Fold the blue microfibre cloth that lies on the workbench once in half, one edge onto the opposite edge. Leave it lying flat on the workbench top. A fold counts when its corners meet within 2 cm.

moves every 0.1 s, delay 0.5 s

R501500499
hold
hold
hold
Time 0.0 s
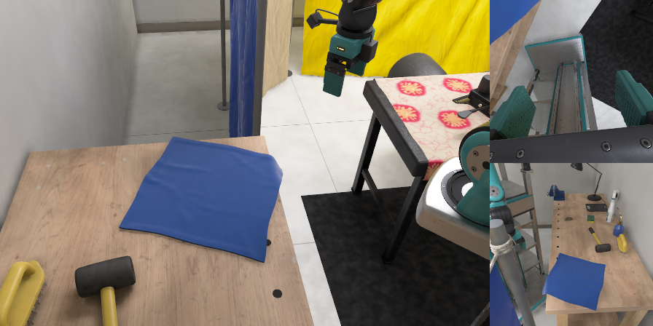C543 R555620443500600500561500580094e588520392

R501500500
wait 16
R490504495500501500500
R477509489501502501494
R461514483501504501500
R451517479501505502496
R445520478501505502500
R445520477501505502496
R444521476501505502500
R445520477501505502495
R445521477501505502500
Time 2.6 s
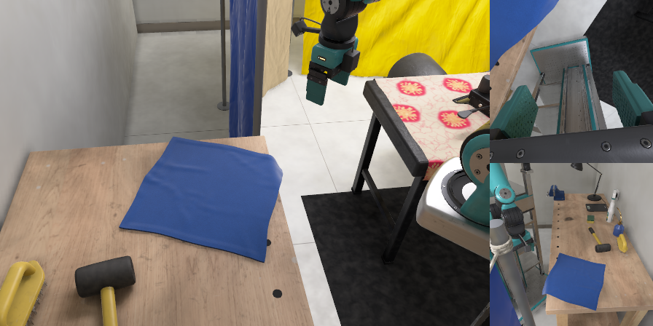C543 R543624438499600501564500577083e583521393

R444521477501505502496
R445522477501505502500
R446522477501505502496
R446522478501505503500
R445523478501505503496
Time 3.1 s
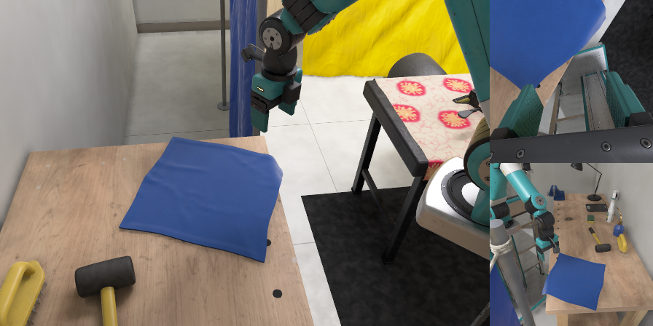C543 R514635426497600503571500571075e565529394

R447524479500504502500
R446525478500504502496
R446526478501505503500
R447528478501505503496
R449530479501505502500
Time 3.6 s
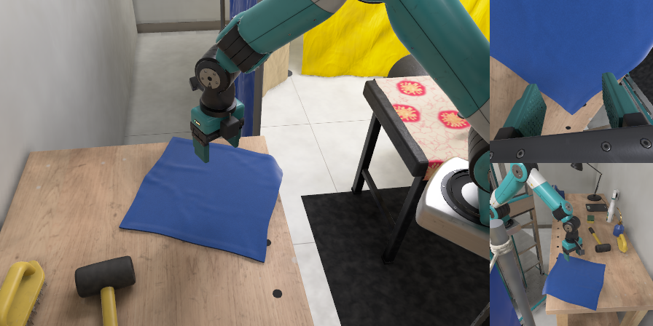C543 R485646414495600505577501564062e544542391

R452532481501504502500
R460531484501503502500
R469530488500503502497
R481525493
R491520497500501501500
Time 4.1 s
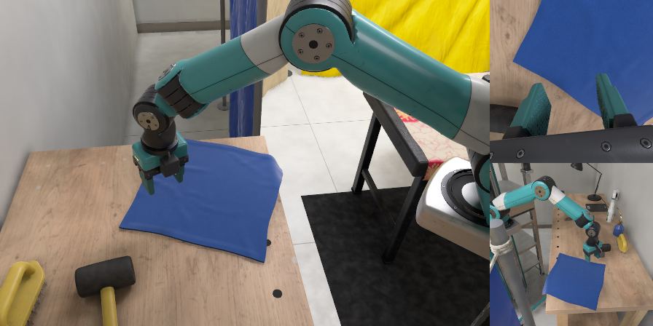C543 R457660402492599507582502557055e526564385

R497511499
hold
hold
hold
hold
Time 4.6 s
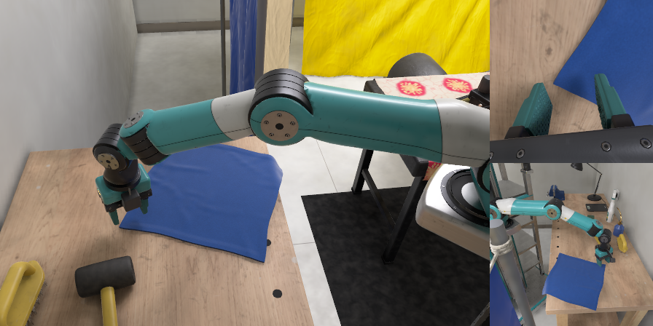C543 R440675395491599508585504553052e516593380

hold
R502499500
hold
hold
R502500500
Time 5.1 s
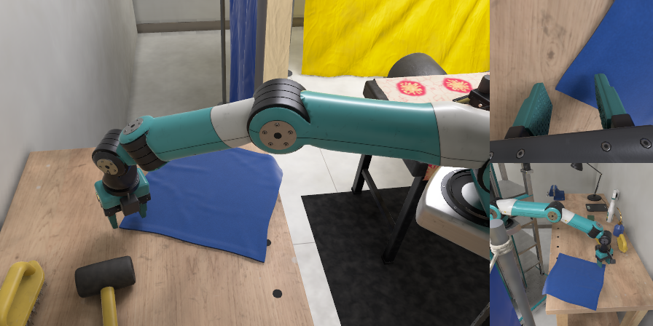C543 R440677395491599508585504553052e516597380

hold
hold
hold
R501500499500500500476
R501502499
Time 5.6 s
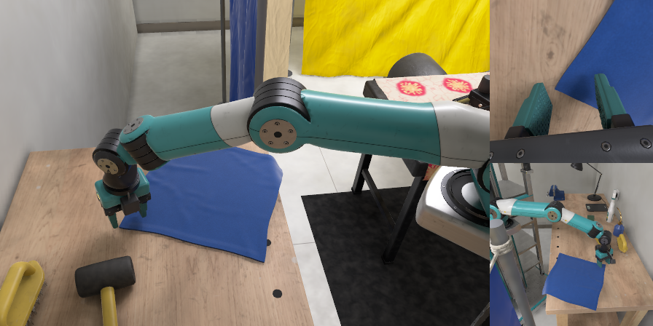C543 R440676395491599508585504553052e516596380

R500504499
R500505499
R500506499
R500506499
R500506499
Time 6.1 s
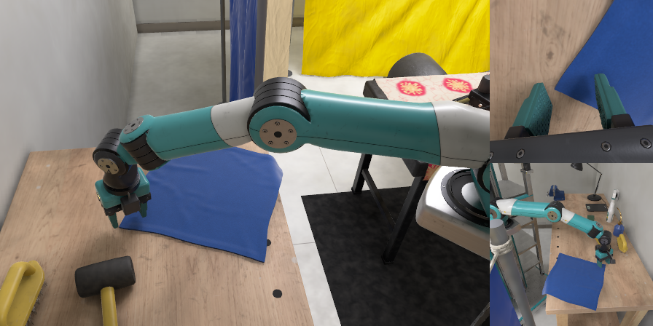C543 R440677395491599508585504553042e516596380

R501505499
R502505500
R502505500
R502507500
R502499500
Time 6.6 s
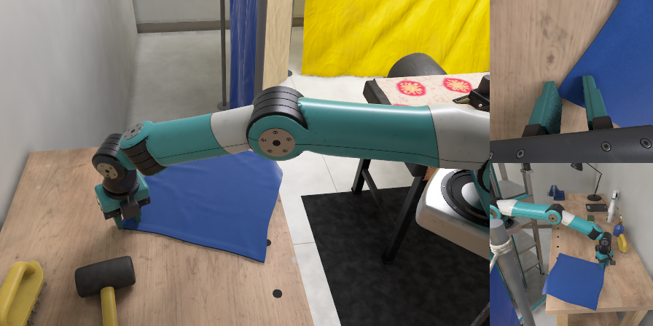C543 R439679395491599508585504553028e516600380

R502499500
hold
hold
hold
hold
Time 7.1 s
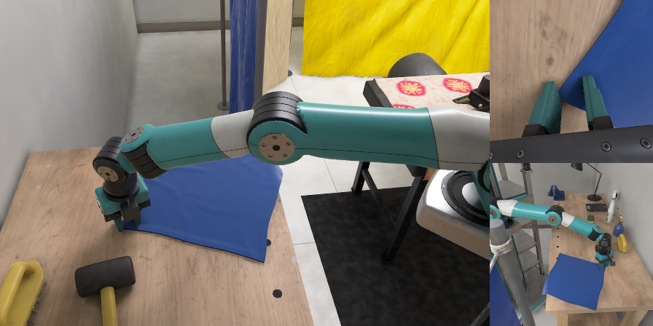C543 R439681395491599508585504553027e516602380

R501501499
R501502500500500501490
R502502500500500501490
R503502501500500500490
R503502500500500500491
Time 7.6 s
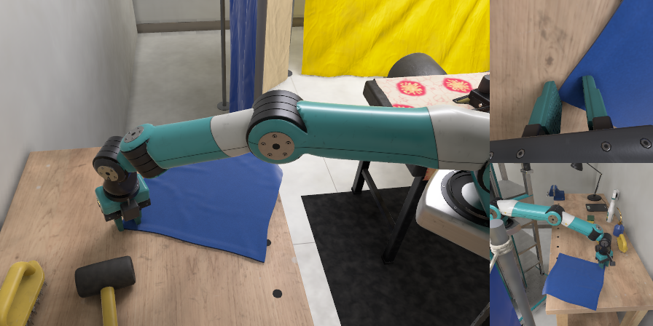C543 R439681395491599508585504553028e516602380

R503502500500500500491
hold
R501501499500500500495
hold
hold
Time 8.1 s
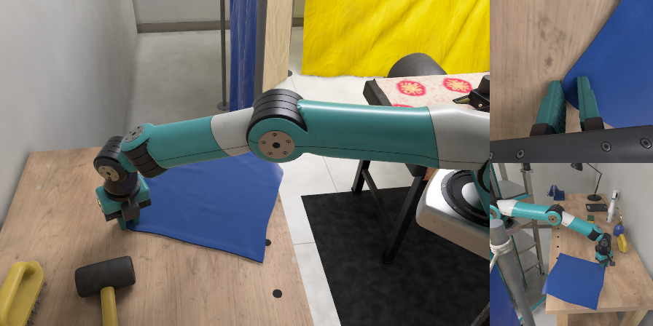C543 R439681396491599508585504553009e516602380

hold
hold
hold
R499497494500499502500
R496492488500498505500
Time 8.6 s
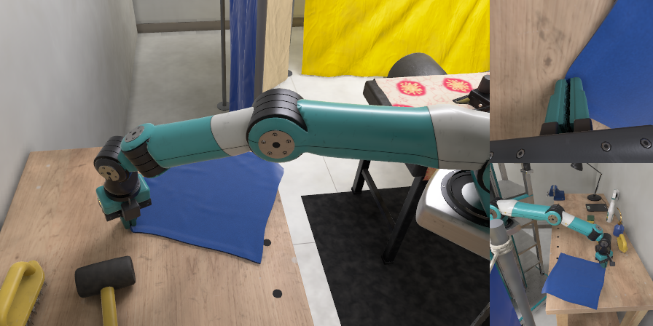C543 R439681396491599508585504553003e516601380

R491486481500497507500
R487483476500496509500
R484484473500495509500
R483485474500495509500
R484490479499496508500
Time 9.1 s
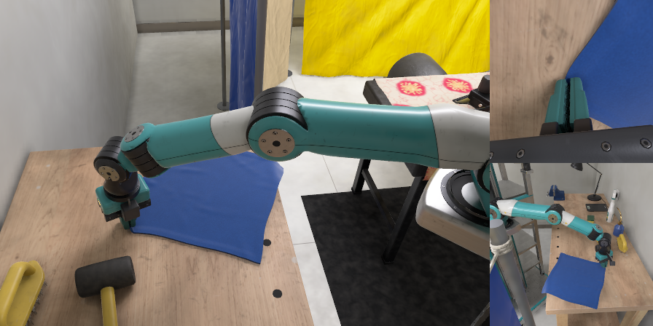C543 R439680394489599508584505554003e516601380

R488493484499498507500
R494497491500499504500
hold
hold
hold
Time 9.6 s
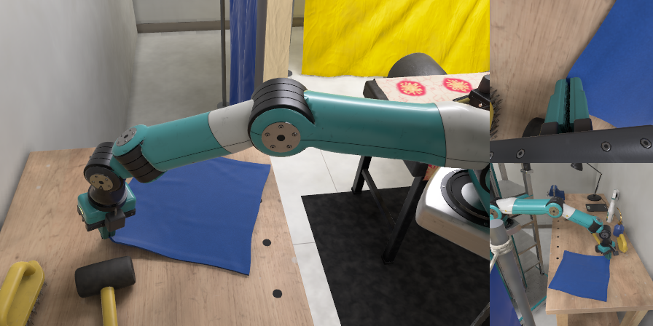C543 R431673382474596506578517560003e516593374

hold
hold
hold
hold
hold
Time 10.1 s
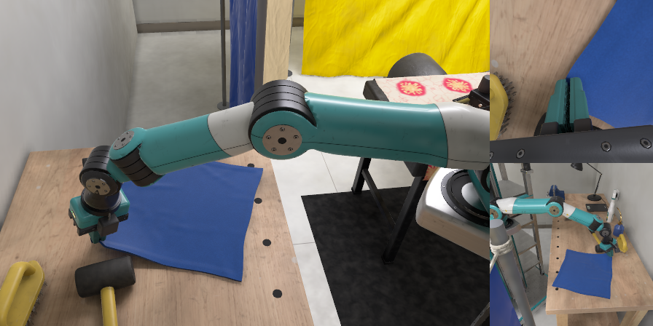C543 R428671379469595505577521561003e516593372

hold
hold
hold
hold
hold
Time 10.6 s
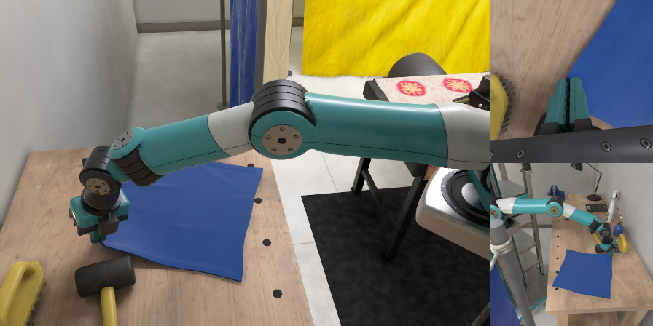C543 R428671379469595505577521561003e516593372

hold
hold
hold
hold
hold
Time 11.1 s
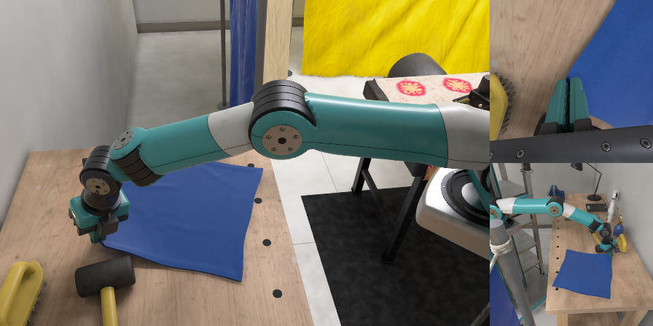C543 R428671379469595505577521561003e516593372

hold
hold
hold
hold
hold
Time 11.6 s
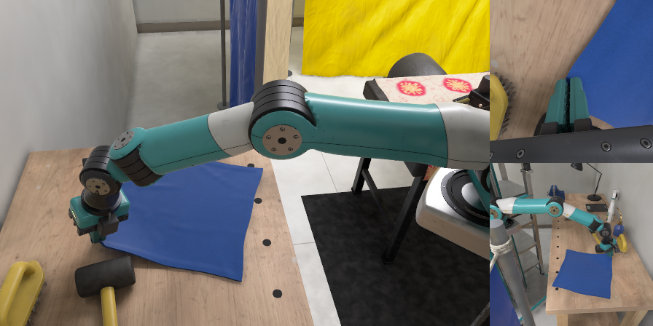C543 R428671379469595505577521561003e516593372

hold
hold
hold
hold
hold
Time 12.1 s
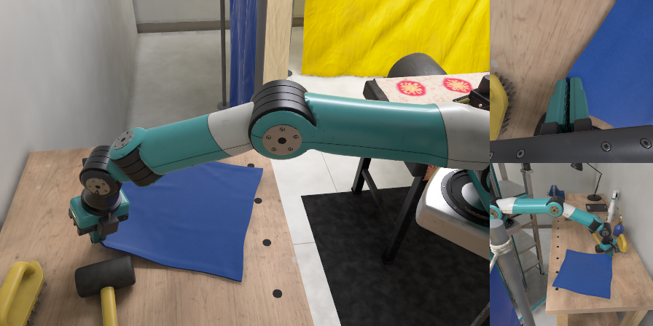C543 R428671379469595505577521561003e516593372

hold
hold
hold
hold
hold
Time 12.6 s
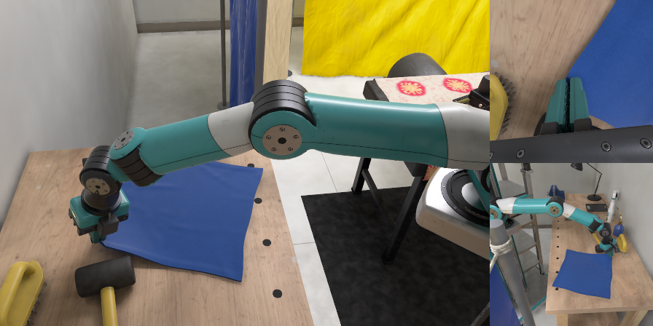C543 R428671379469595505577521561003e516593372

hold
hold
hold
hold
hold
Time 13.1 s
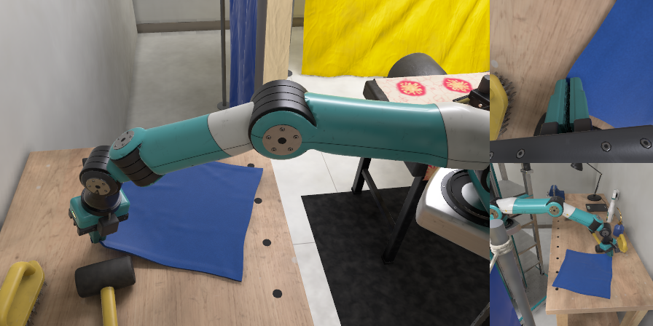C543 R428671379469595505577521561003e516593372

hold
hold
hold
R506492499499504500500
R513483498498510500500
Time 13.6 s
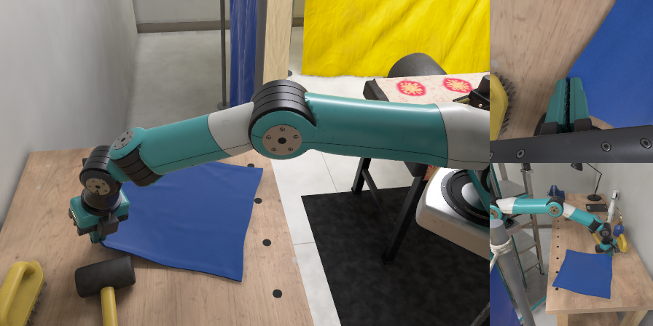C543 R428671379469595505577521561003e516593372

R522472497498517500500
R530468496498522500500
R536467495497525500500
R540470495497526501500
R543476495498527501500
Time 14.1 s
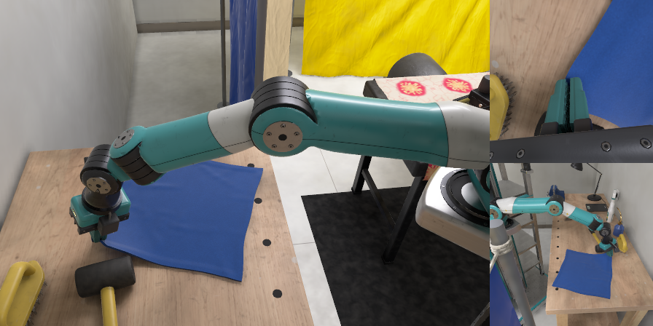C543 R429670379470595506579522557003e516591372

R545479494499527502500
R546484494500527503500
R547487494500526504500
R539492495500522503500
R529495497500516503500
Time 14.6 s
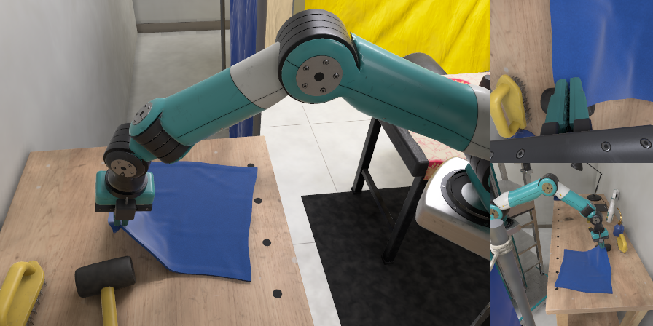C543 R446654377472595513595525520003e524565368

R515499498500508501500
R506499498500503500500
hold
R501500500
hold
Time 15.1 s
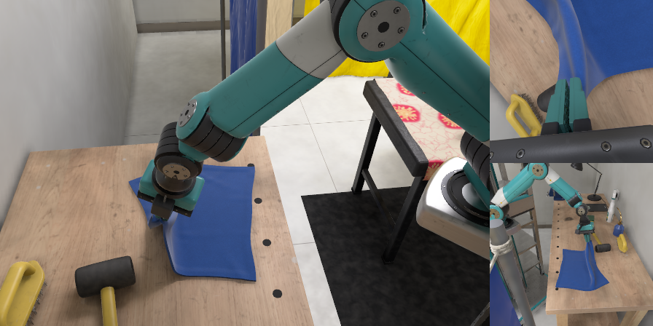C543 R468647375474593525592531476002e537546362

hold
hold
R501501499
hold
hold
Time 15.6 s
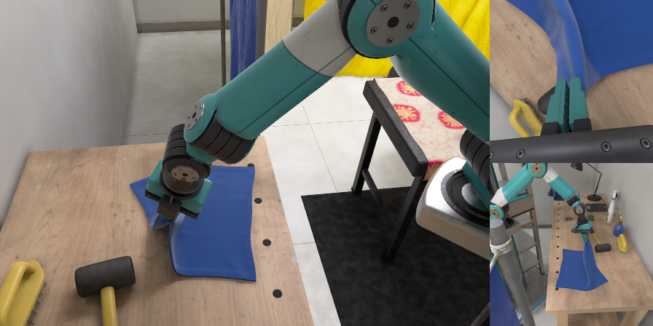C543 R470647375475593525591531474002e537545361

hold
hold
hold
hold
hold
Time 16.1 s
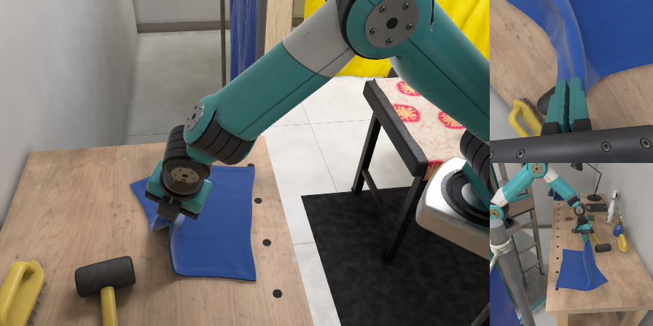C543 R470647374475593525591531474002e537546361

R509500497500502502500
R518502494500505504500
R530505490501508506500
R536509489501510507500
R539515488501511508500
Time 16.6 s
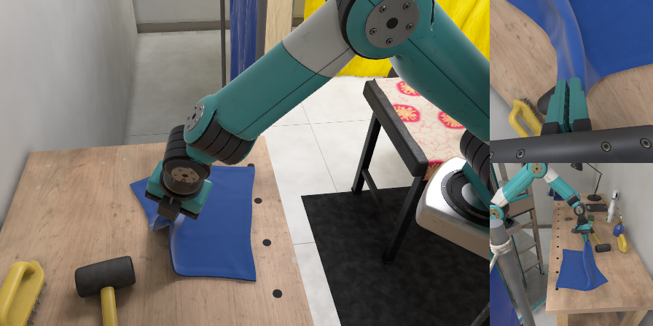C543 R470647374475593525591531474002e537546361

R537521491501512509500
R533528493501512509500
R529532496500512509500
R525535497500511509500
R524535497500510508500
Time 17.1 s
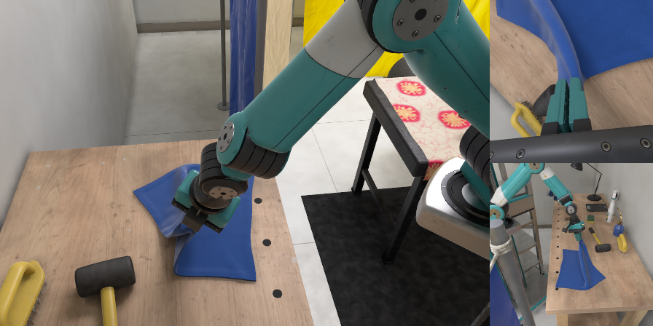C543 R482650371470591529584540464002e541542358

R520532496500508507500
R515527497500506506500
R511521497500505504500
R509515498500503503500
R505507499
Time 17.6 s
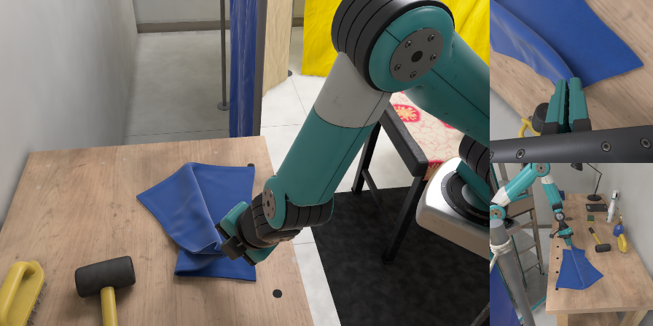C543 R497666368463585537568552448002e538548348

hold
hold
R501500499500501500500
hold
hold
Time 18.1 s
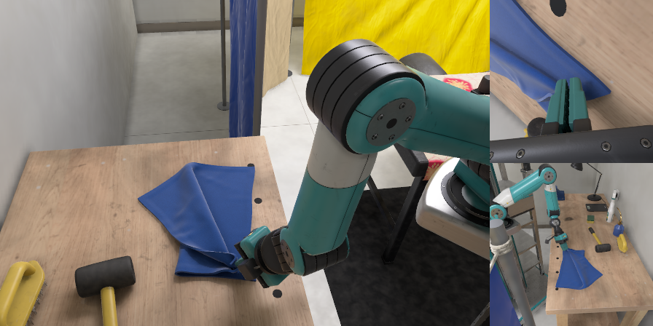C543 R503677367459582540559557442002e532561339

hold
hold
hold
hold
hold
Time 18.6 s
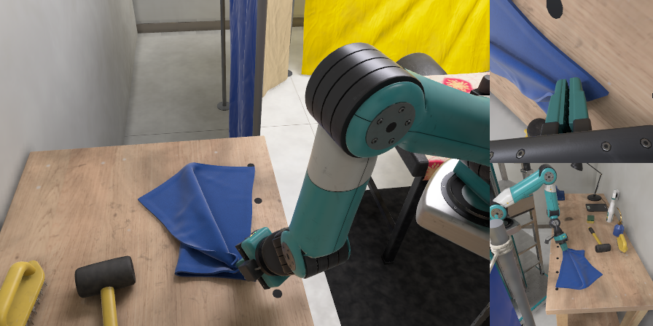C543 R503677367460582541558557442002e532561338

hold
hold
hold
hold
R501500500500500500519
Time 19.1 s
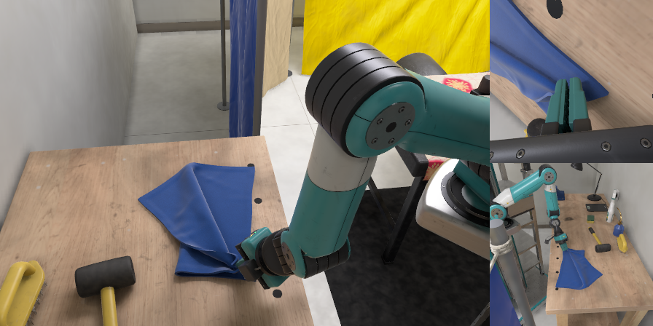C543 R503677367460582541558557442002e532561338

hold
hold
hold
R501499499
R504493496
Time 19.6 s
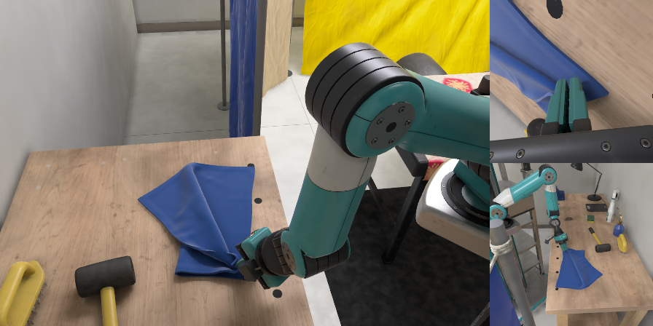C543 R503677367460582541558557442002e532561338

R507485494500499500508
R508474493498498497500
R505467495496497493510
R490466508495493488500
R473471522494488484504
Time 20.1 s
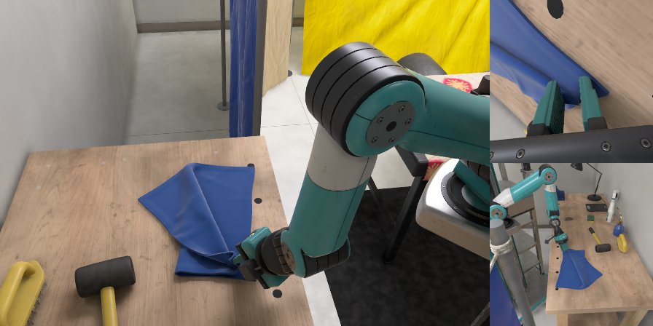C543 R503677367460582540558557442021e532561338

R460482533493485485500
R455491536494484487503
R453497539496483489500
R453499539496483490500
R454501537496484491500
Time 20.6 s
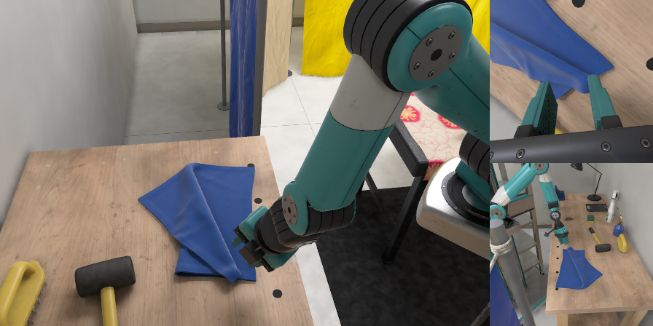C543 R503662367468589533569546444043e540546346

R452503538496484492504
R452506538496484493500
R454509537495485493500
R457514535496485494500
R461518531496486495500
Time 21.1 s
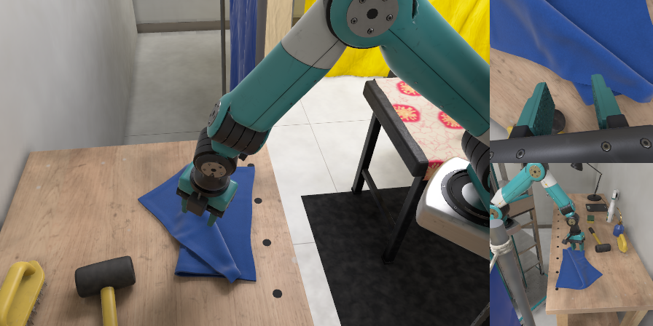C543 R479659386481597517590524464045e536547370

R467523525496489497500
R474529520497492498503
R484529513499495499500
R493526506500497500500
R498516502
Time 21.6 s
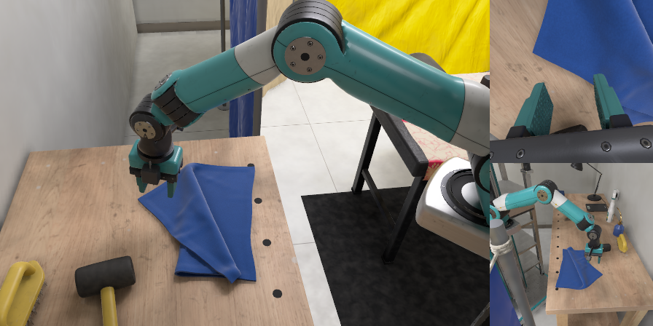C543 R455664405492599506599509490049e524568385

hold
hold
R501499499500500500500
hold
hold
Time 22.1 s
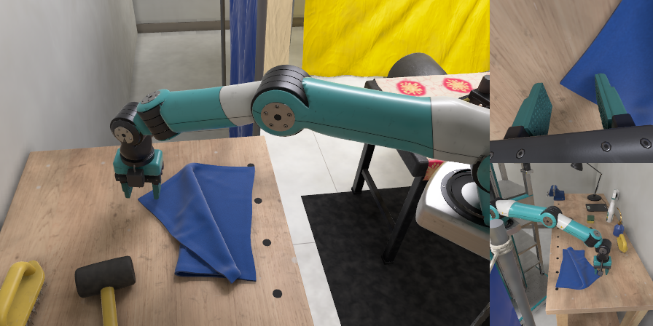C543 R445677413495600501600505501052e518598392

hold
hold
hold
hold
R502500499500500500476
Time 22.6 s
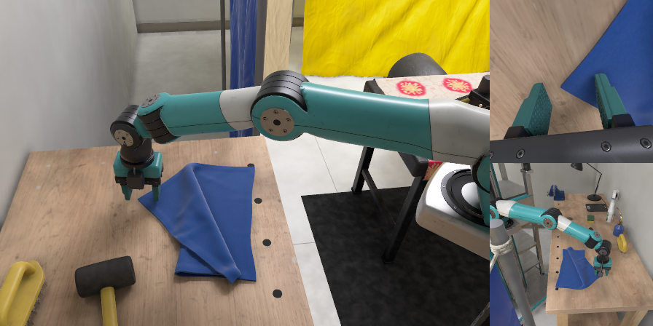C543 R445678413495600501600505501052e518600392

R503502499
R504503498
R505504498
R505504498
R503505499
